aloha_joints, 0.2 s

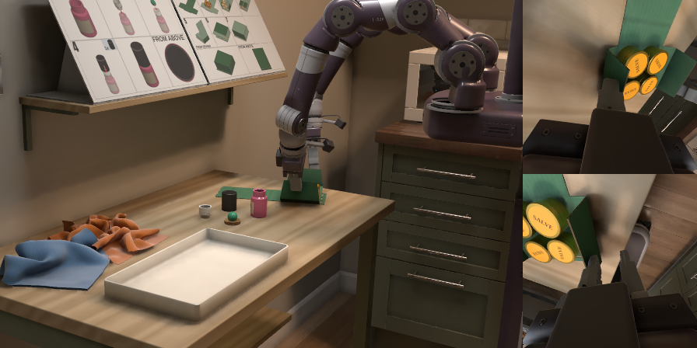R joints -14 60 20 71 25 40 -25, 470 -27 52, -19 23 -95, 28 -92 -28, 30. L joints 15 45 38 80 59 34 -58, 451 184 59, 8 -48 -87, 19 -85 49, 0. Torso joints 808. Base. Camera -147 1935 560, 36 -90 -25, -93 -38 3
[0.268, 0.793, 0.665, 1.397, 1.026, 0.600, -1.007, 0.00, -0.238, 1.044, 0.351, 1.232, 0.437, 0.697, -0.441, 0.31, 0.808, 0.000, 0.000, 0.000]

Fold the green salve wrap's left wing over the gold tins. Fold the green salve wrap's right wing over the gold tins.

[0.221, 0.738, 0.757, 1.383, 1.245, 0.620, -1.142, 0.00, -0.351, 0.951, 0.372, 1.329, 0.348, 0.557, -0.235, 0.32, 0.808, 0.000, 0.000, 0.000]
